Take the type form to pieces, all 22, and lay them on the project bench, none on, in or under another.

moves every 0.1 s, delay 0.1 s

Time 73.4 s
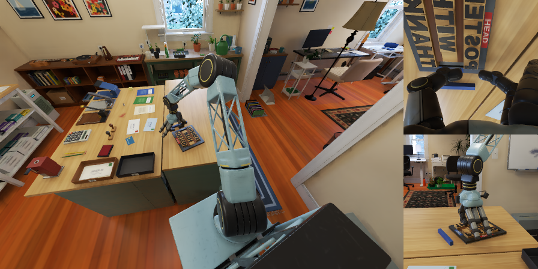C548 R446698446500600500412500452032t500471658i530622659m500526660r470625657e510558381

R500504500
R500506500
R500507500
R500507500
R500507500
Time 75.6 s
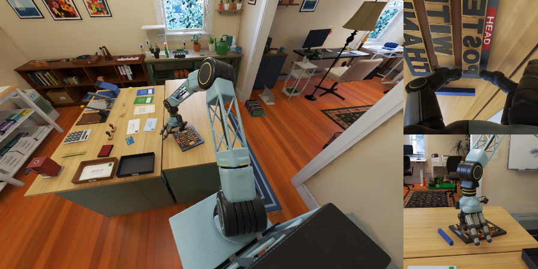C548 R445705446500600500412500452037t500469658i530622659m500529660r470625657e510562384

R500506500
R499505500
R499503500
R500502500
hold
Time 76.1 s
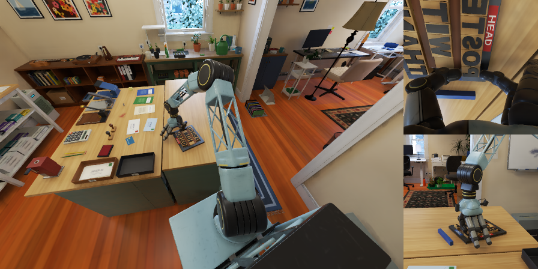C548 R445707446500600500412500452037t500469658i530622659m500529660r470625657e509564385

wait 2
Rt500505500i500502498m500496500
Rt500506500m500495500
Rm500495500
Rt500499500m500499500
Rt500501499i500501499m500496498r500497503
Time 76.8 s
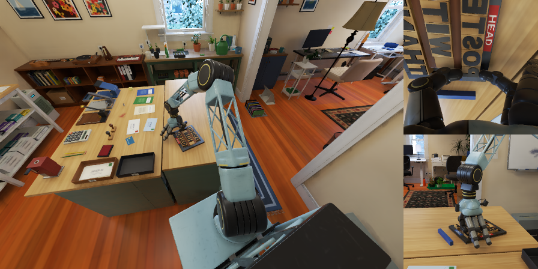C548 R445707446500600500412500452032t500472659i530621660m500527661r470625657e509564385

Rt500502498i500497502m500495497r500493506
Rt500503498i500494505m500495498r500493506
Ri500494505r500492506
Ri500497502r500492506
Ri500497502r500492506
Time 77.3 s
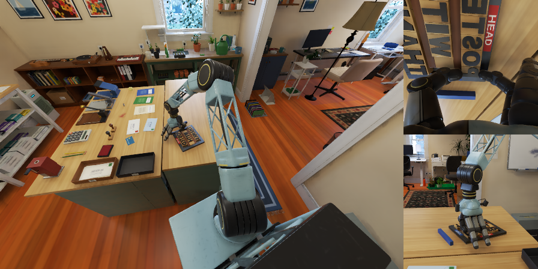C548 R445707446500600500412500452032t500471658i530614666m500526660r470616664e509564385

Rr500492505
Ri500496502r500493505
R500499500
R500497500i500496503r500495503
R500495500i500494503r500499501
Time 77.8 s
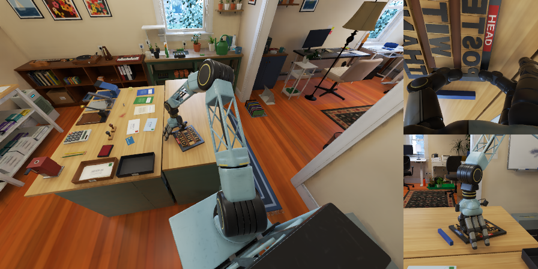C548 R445707446500600500412500452032t500471658i530608669m500526660r470607671e509564385

R500494500
R500493500i500499501r500500499
R500492500i500497502r500504497
R500491500i500497501r500503498
R501491500i500501499r500498501
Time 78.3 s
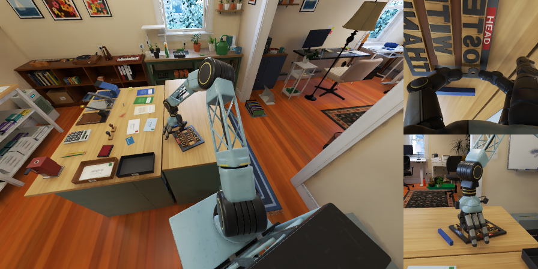C548 R445704446500600500412500452032t500471658i530603673m500526660r470607670e510562384

R501492500i500501499r500497502
R500492500i500498501r500498501
Ri500497501r500498501
hold
hold
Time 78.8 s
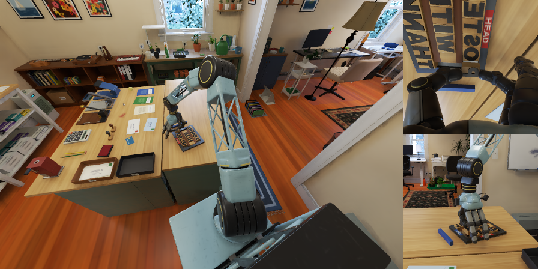C548 R445700446500600500412500452032t500471658i530600673m500526660r470604672e510560382

R507498505
R514496510i500499500r500498501
R524494517
R531495522
R537496527
R542498530
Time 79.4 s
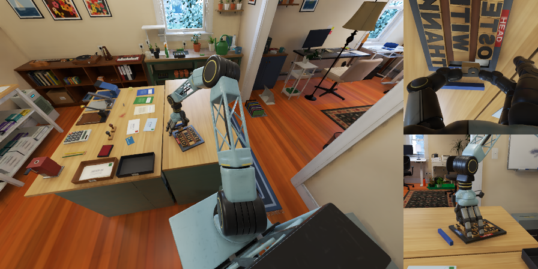C548 R454698452500600500412500452032t500471658i530599673m500526660r470602673e516560383

R543499532
R543500531
R542500531e526513508
R543500531
R544500531
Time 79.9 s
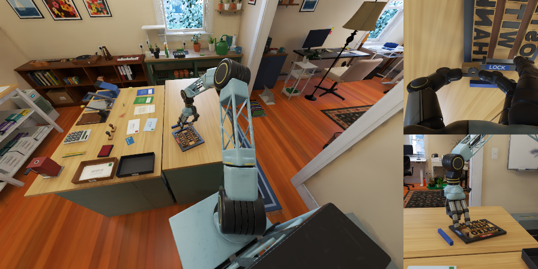C548 R475698467500600500412500452032t500471658i530599673m500526660r470602673e528565387

R544500532
R543500531
R543501531
R543501530
R543501531
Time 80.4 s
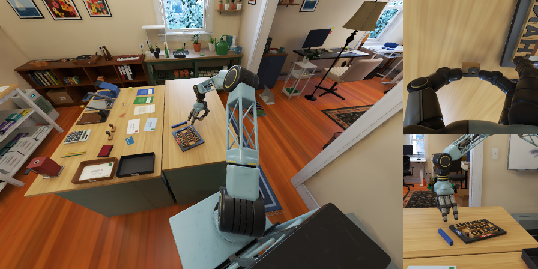C548 R497698482500600499412500452032t500471658i530599673m500526660r470602673e538573390

R543501531
R542502531
R540503529
R535505525
R527506519
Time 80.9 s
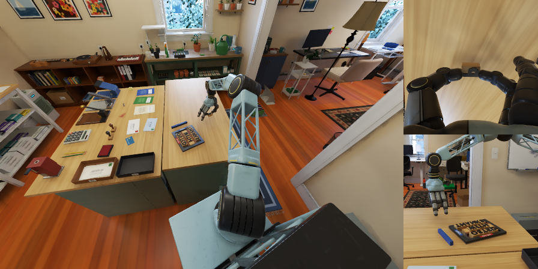C548 R518699497500600499412499452032t500471658i530599673m500526660r470602673e546585395

R519506514
R510508508
R503512503
R499514501
R499513500
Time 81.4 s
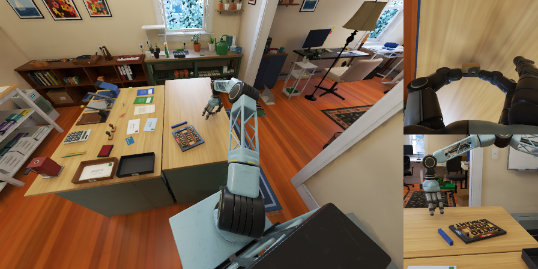C548 R527703503500600499412500452032t500471658i530599673m500526660r470602673e547593397

R500510499
R501507499
R500504499
R500503500
hold
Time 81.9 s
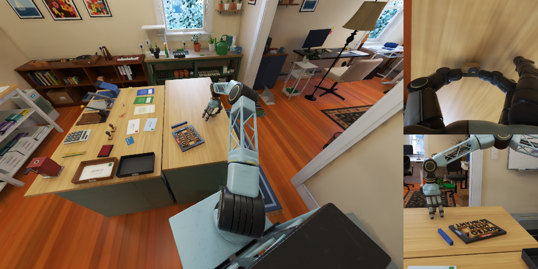C548 R527708503500600500412500452032t500471658i530599673m500526660r470602673e547596398

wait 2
Rt500502499m500498499r500499500
Rt500500499m500499500r500501500
Rt500499500m500501500r500501500
hold
Rt500498500m500502500r500499500
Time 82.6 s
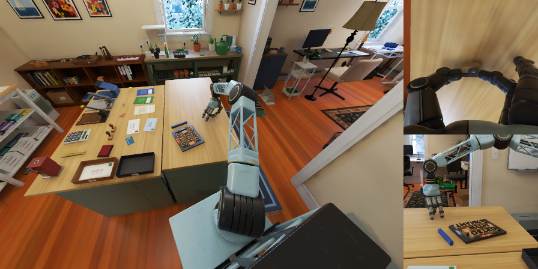C548 R527708503500600500412500452032t500471657i530599673m500526660r470603673e547596398

Rt500497500i500506497m500503500r500504497
Ri500513493r500512492
Ri500515491r500516490
Ri500514491r500515489
Ri500512491r500511491
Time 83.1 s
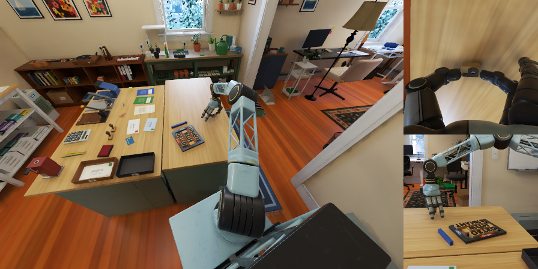C548 R527708503500600500412500452038t500468657i530610668m500529660r470613667e547596398

Ri500510493r500507494
hold
Ri500504497r500502498
hold
Rr500501499
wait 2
R500496500e504499499
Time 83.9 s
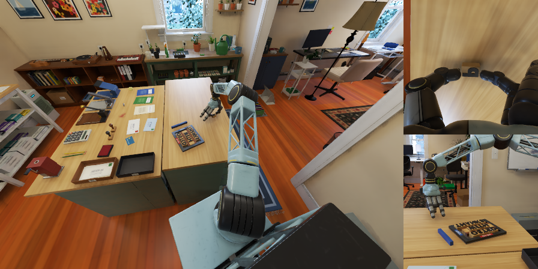C548 R527708503500600500412500452038t500468657i530625657m500529660r470625657e547596398

R500492500
R500487499
R499485498
R493487494
R487491489
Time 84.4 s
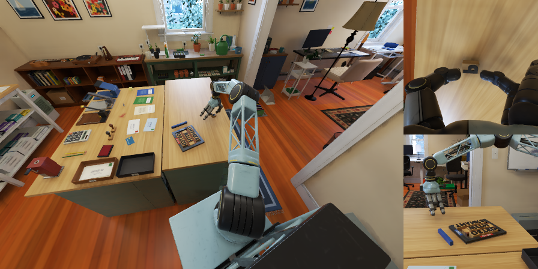C548 R527704503500600500412500452038t500468657i530625657m500530660r470625657e548593397

R478493482
R471493477
R465495471
R461497467
R458499465
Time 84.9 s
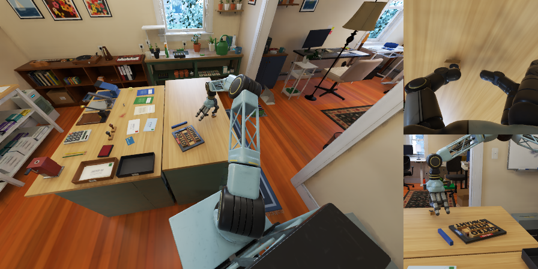C548 R515700494500600500412501452038t500468657i530625657m500529660r470625657e545582394

R457498466
R458500466
R459500466e486483492
R459500466
R458499467
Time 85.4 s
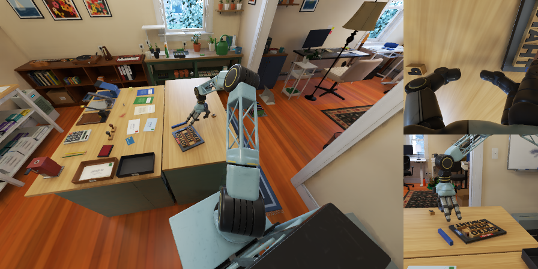C548 R494700477501600500412501452038t500468657i530625657m500530660r470625657e537570389

R457499466
R458499466
R459499466
R459499466
R458500465
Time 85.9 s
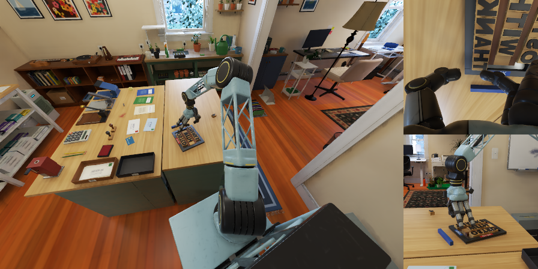C548 R473700461500600500412501452038t500468657i530625657m500530660r470625657e526562385

R458501466
R462502469
R467504473
R475505479
R481506485e491502500
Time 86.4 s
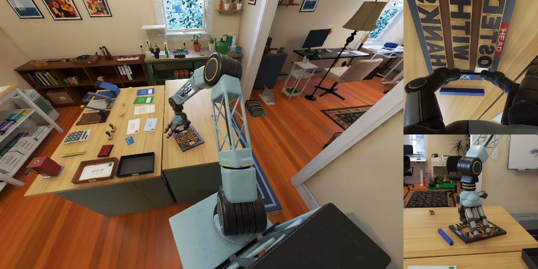C548 R453701445501600500412501452038t500468657i530625657m500530660r470625657e514557381

R490508492
R497510497
R501510500
R501510500
R500508500
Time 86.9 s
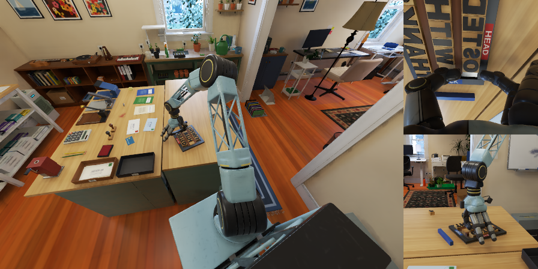C548 R448705441500600500412500452038t500468657i530625657m500530660r470625657e511559382

R500505500
R500502500
hold
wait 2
Rt500504500m500496500
Rt500505501m500495500
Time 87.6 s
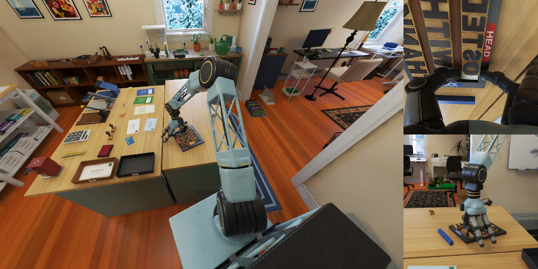C548 R448707441500600500412500452038t500468657i530625657m500529660r470625657e511560383

Rm500495500
Rt500504500m500495500
Rt500500499m500498499r500499501
Rt500501498i500496503m500495498r500494505
Ri500492507r500493506
Rt500503499i500492507m500494498r500492506
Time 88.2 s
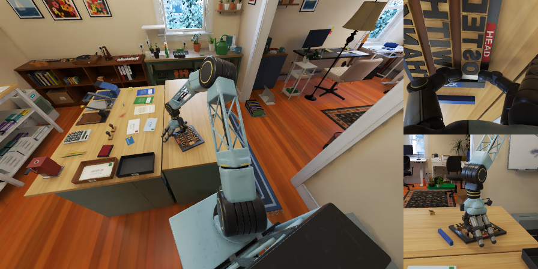C548 R448707441500600500412500452032t500470658i530622659m500526660r470622659e511560383

Ri500492506m500495498r500492506
Ri500493505r500492506
Rr500492505
Ri500493505r500492505
R500499500i500493505r500492505
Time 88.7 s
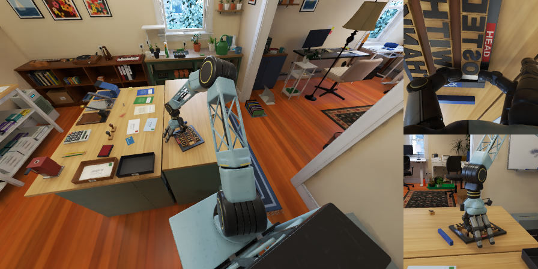C548 R448707441500600500412500452031t500471658i530612667m500526660r470610668e511560383

R500497500i500494504r500493504
R500494500i500498501r500494504
R500492500
R501490500t500503498i500499500
R501489500
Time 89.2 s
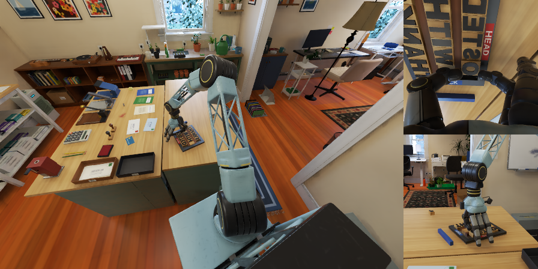C548 R448705441500600500412500452031t500471658i530606671m500525660r470601673e511559382

R500489500i500497501r500499500
R500490500i500496502
R500494500
R500497500
hold
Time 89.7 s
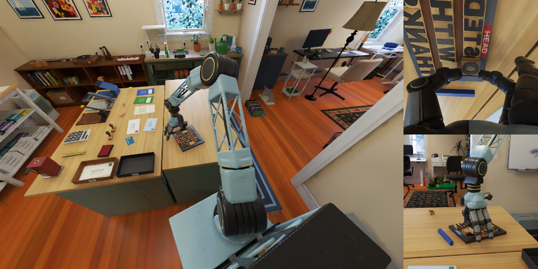C548 R448700441500600500412500452032t500471658i530602673m500525660r470600674e512557380

hold
R507498504
R515496509
R524494516
R530495521
R537497525
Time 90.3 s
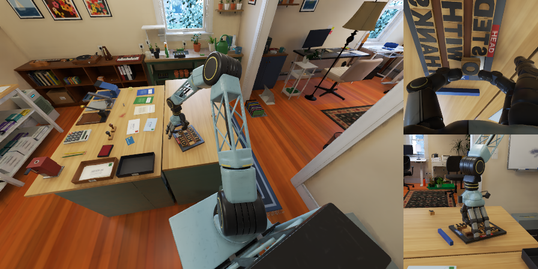C548 R453699445500600500412500452032t500471658i530601673m500525660r470600674e515556380

R542498528
R545499529
R545499529
R545500529
R544500529e527511507
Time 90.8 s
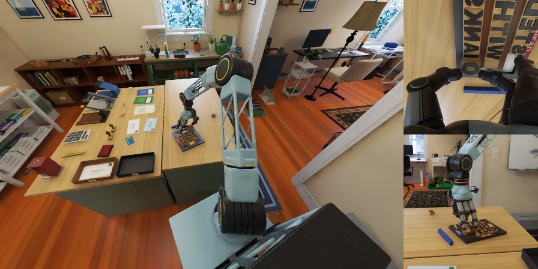C548 R474698458500600500412500452032t500471658i530601673m500525660r470600674e528559383

R544501529
R545500529
R545501528
R545500528
R544500528
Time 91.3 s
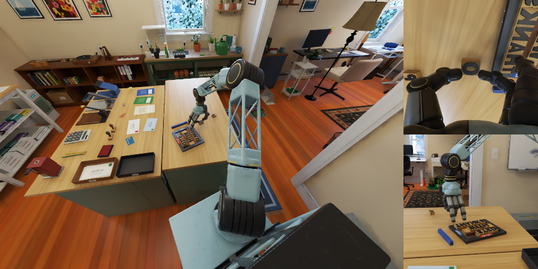C548 R497698472500600500412500452032t500471658i530601673m500525660r470600674e540566386

R544500529
R544500530
R544502530
R540504527
R535506523
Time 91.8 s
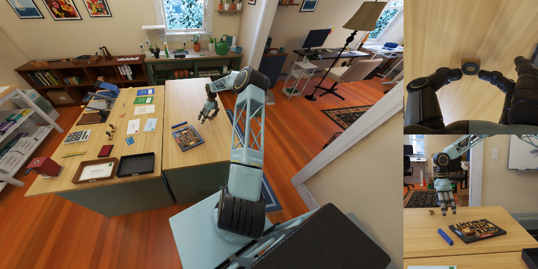C548 R519699486500600499412500452032t500471658i530601673m500525660r470600674e550575389

R526506518
R520506513
R511509507
R504511503
R500513500e503508502
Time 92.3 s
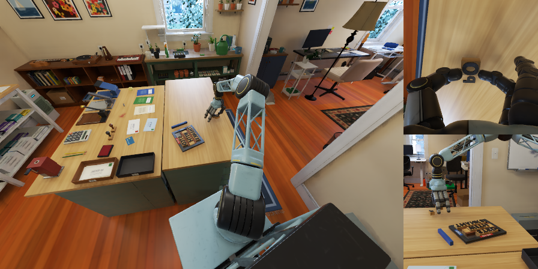C548 R532702494500600499412500452032t500471658i530601673m500525660r470600674e554583392

R499512500
R500510499
R499507500
R499505499
R500503500
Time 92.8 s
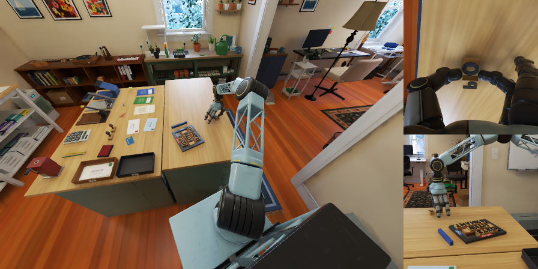C548 R532707494500600500412500452032t500471658i530601673m500525660r470600674e554587393

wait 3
Rt500502499m500497499
Rt500501500m500499500
Rt500499500m500501500
hold
Rt500498500m500502500
Rt500497500i500504498m500503500r500504498
Rt500498500i500514492m500503500r500514492
Ri500516490r500519488
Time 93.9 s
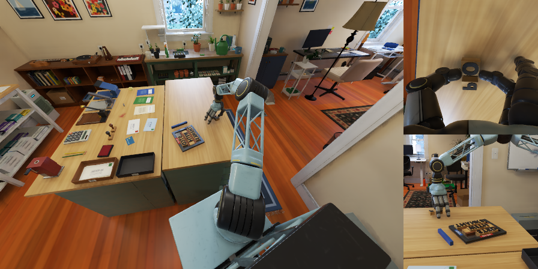C548 R532708494500600500412500452035t500469658i530602673m500527660r470600673e554587394

Ri500514490r500516489
Ri500510492m500501500r500511491
Ri500509492r500507494
Ri500509492r500505496
Ri500505496
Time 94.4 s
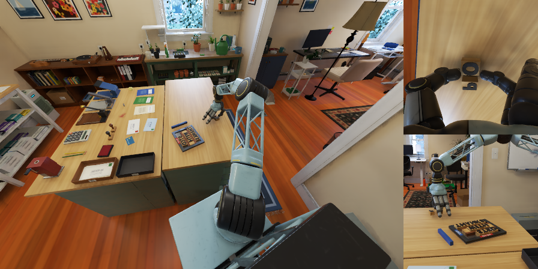C548 R532708494500600500412500452038t500468658i530620661m500530660r470621659e554587394

Ri500505496r500501499
Ri500502498
hold
Ri500501499
hold
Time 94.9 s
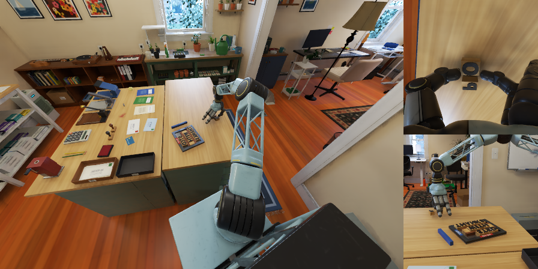C548 R532708495500600500412500452039t500468658i530623659m500530660r470624657e554587394

R500496500
R500492499
R500487499
R499485498
R495486494
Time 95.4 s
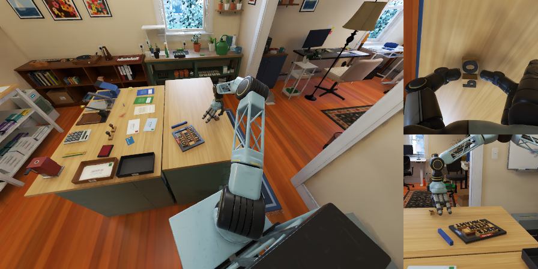C548 R532705494500600500412500452039t500468658i530623658m500530660r470624657e554585393

R489490487
R481493477
R475494470
R470495462
R467496458
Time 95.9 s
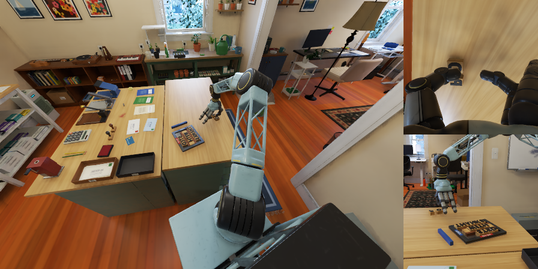C548 R524701485500600500412501452039t500468658i530623658m500530660r470624657e553575389

R465498456
R464499456
R464500456e488477487
R464500456
R464500456
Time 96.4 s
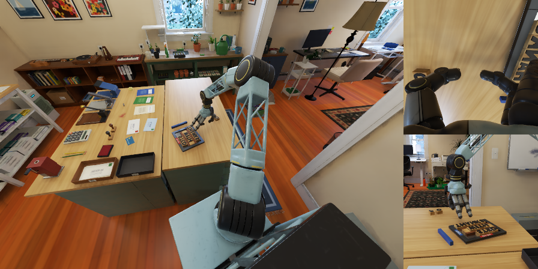C548 R506700463501600501412501452039t500468658i530623658m500530660r470624657e546560382

R463499457
R463498456
R464499456
R464500455
R464500456
